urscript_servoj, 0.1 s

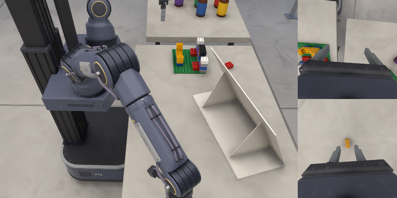R joints 40 43 -18 65 0 58 -20, 399 -636 60, 0 0 -100, 53 85 0, 42. L joints 14 10 -3 114 -24 53 -2, 367 340 163, 0 1 -100, 0 100 1, 110. Torso joints 455. Base. Camera 328 -894 851, -2 67 -75, 100 3 0
servoj([0.7062, 0.7433, -0.3122, 1.1284, -0.0009, 1.0110, -0.3476]) # right
rq_move(157) # right
servoj([0.2401, 0.1709, -0.0474, 1.9845, -0.4193, 0.9234, -0.0389]) # left
rq_move(0) # left
set_torso([0.455])
set_base([0.000, 0.000, 0.0000])

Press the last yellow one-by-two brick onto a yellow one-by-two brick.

servoj([0.7139, 0.7650, -0.3090, 1.1315, 0.0029, 0.9868, -0.3497]) # right
set_base([0.000, 0.000, -0.0004])
